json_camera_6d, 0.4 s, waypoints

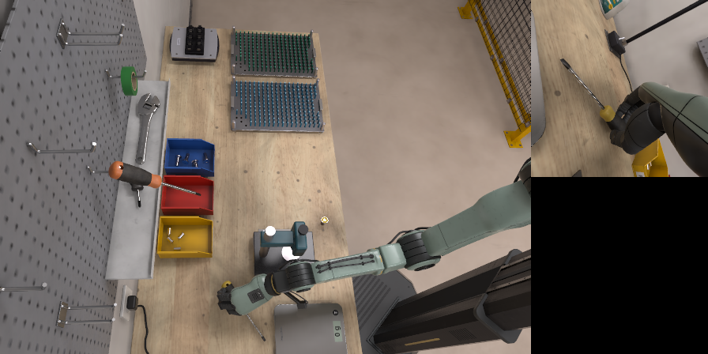R -93 369 1223, -44 10 89, -77 47 -44, 26, tips 20 38 146, 27 83 149, 5 84 149, -16 81 146. Camera 1293, 10 -45 -89
{"arm": {"position": [-0.093, 0.369, 1.223], "rotation": [0.460, 0.879, 0.127, -0.769, 0.466, -0.437], "gripper": 0.026, "thumb": [0.020, 0.038, 0.146], "index": [0.027, 0.083, 0.149], "middle": [0.005, 0.084, 0.149], "ring": [-0.016, 0.081, 0.146]}}

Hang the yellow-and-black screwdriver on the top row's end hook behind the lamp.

{"arm": {"position": [-0.088, 0.347, 1.177], "rotation": [0.461, 0.878, 0.126, -0.770, 0.466, -0.436], "gripper": 0.011, "thumb": [0.023, 0.068, 0.135], "index": [0.027, 0.060, 0.143], "middle": [0.006, 0.072, 0.146], "ring": [-0.016, 0.078, 0.146]}}
